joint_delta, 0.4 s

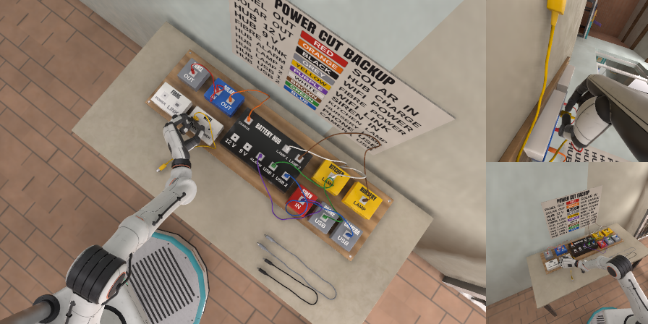R joints -30 47 103 -25 -60 -40, 674 481 66, 86 38 -35, -39 92 4, 0, tips 24 51 155, 26 80 157, 9 64 89, -14 61 80, -31 59 72. Torso joints 487. Base. Camera 651 96 1277, 7 13 -99, 86 -51 0

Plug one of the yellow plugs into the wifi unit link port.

R501501493494505505502t500498500i500503500m500500500r500500500l500500500 B500500500
